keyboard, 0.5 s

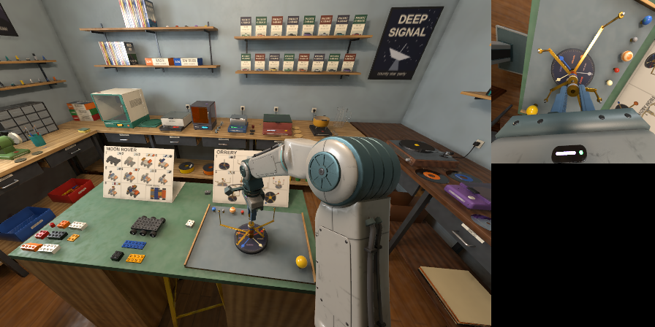R 24 550 495, 0 100 1, -32 0 95, 23. Base. Camera 717, 0 53 85, 100 0 0

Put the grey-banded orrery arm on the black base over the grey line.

> d1 f11 w1 x23
